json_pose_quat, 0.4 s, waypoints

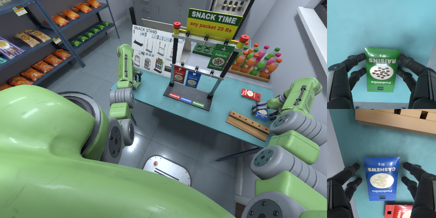R 665 -429 16, 0 0 -100, 0 100 0, 93, tips 19 -55 146, 18 55 146, -18 55 147, -18 -55 147. L 562 474 17, 0 0 -100, -100 0 0, 70, tips 18 45 147, 18 -41 146, -18 -42 146, -18 44 147. Base. Camera 97 27 644, 47 21 -86, 40 -92 0
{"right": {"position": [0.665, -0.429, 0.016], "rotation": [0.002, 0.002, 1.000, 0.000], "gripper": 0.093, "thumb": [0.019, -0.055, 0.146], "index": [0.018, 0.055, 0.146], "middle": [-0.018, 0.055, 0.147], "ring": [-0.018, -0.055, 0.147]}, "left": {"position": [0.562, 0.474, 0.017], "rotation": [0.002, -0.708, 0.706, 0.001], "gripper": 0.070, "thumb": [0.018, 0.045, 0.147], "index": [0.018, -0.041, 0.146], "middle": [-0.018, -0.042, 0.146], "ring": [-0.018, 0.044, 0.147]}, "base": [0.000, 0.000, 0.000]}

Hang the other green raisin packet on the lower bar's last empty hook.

{"right": {"position": [0.664, -0.426, 0.017], "index": [0.018, 0.054, 0.146], "middle": [-0.018, 0.054, 0.147]}, "left": {"gripper": 0.055, "thumb": [0.018, 0.040, 0.147], "index": [0.018, -0.032, 0.146], "middle": [-0.018, -0.033, 0.146], "ring": [-0.018, 0.034, 0.146]}}
